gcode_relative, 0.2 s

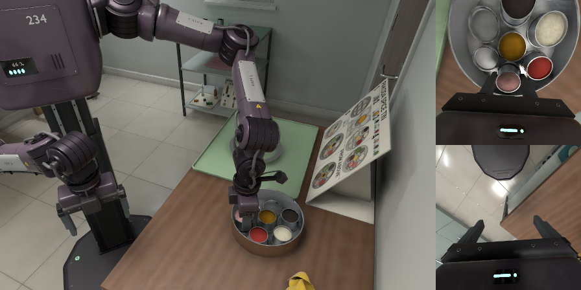R 374 36 132, 0 0 -100, 0 100 0, 110. L 453 385 41, 0 0 -100, 93 -37 0, 49. Base. Camera 883 113 689, -72 33 -61, 42 91 -1

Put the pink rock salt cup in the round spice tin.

T2 G91 G1 X-0.1 Y-0.3 Z-5.8 A0.0 B0.0 C0.0 S43.0
